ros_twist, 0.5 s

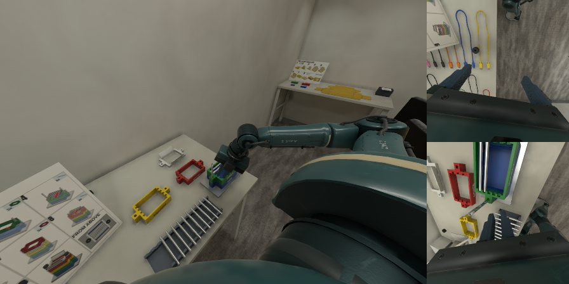R 380 -298 142, 28 19 -94, -77 -54 -34, 14. L 131 459 227, 0 0 -100, -100 0 0, 110. Base. Head -36 37. Camera 99 -51 582, 64 -47 -61, -59 -81 0

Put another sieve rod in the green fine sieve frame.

right_twist: {linear: {x: -0.072, y: 0.161, z: 0.007}, angular: {x: -0.13, y: 0.14, z: 0.65}}
right_gripper: {position: 0.014}
left_twist: {linear: {x: 0.000, y: 0.000, z: 0.000}, angular: {x: 0.00, y: 0.00, z: 0.00}}
left_gripper: {position: 0.110}
cmd_vel: {linear: {x: 0.000, y: 0.000}, angular: {z: 0.000}}
head: {pan: 0.00, tilt: 0.00}
